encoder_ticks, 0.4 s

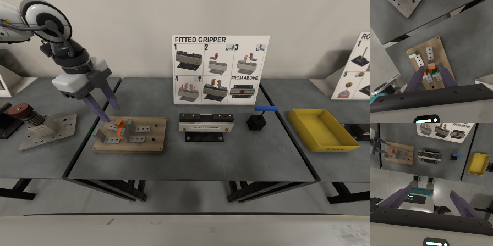R joints 169 19 -118 75 -21 115 -127, 280 -120 1341, 0 0 -100, 0 -100 0, 128. L joints 127 49 -126 105 -68 79 -59, 445 263 976, 0 0 -100, 96 -27 0, 50. Torso joints 338. Base. Head 0 52. Camera 145 0 1300, 62 0 -79, 0 -100 0
3969,2266,709,2901,1811,3361,604,128,3497,2608,619,3245,1269,2947,1375,50,338,0,0,2048,2047,2640

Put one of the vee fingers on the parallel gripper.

3969,2268,708,2906,1811,3358,605,128,3411,2619,627,3264,1197,2894,1403,50,340,0,0,2048,2047,2638
